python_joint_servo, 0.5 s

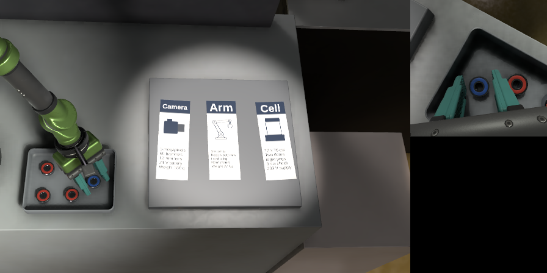R joints 25 18 -19 143 -72 16 -66, 172 -255 23, -4 -40 -92, -100 9 0, 42. Camera -19 -624 1161, 36 21 -91, 68 -73 10
arm.servo_j([0.441, 0.307, -0.328, 2.504, -1.262, 0.282, -1.146])
arm.gripper.move(0.042)

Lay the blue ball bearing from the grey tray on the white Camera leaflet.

arm.servo_j([0.441, 0.308, -0.327, 2.504, -1.260, 0.282, -1.148])
arm.gripper.move(0.000)
